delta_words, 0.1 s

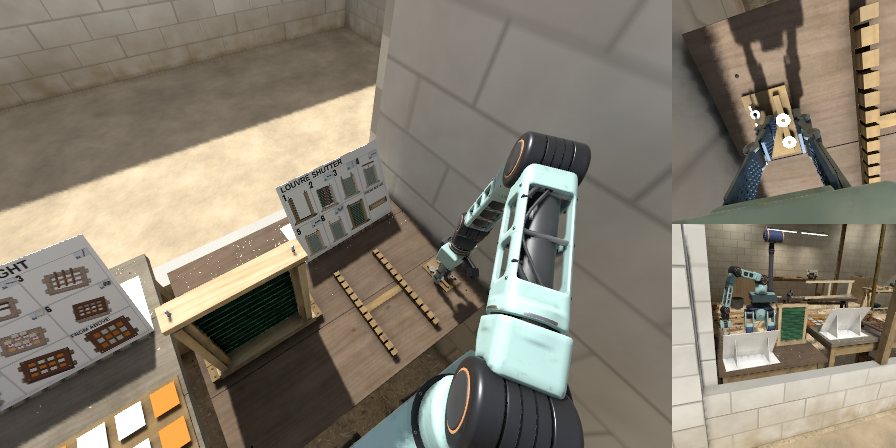R 376 916 483, 0 100 1, -84 0 -54, 29. Base. Camera 948, 1 79 61, 100 -1 0

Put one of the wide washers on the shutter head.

R close 10 B500500500
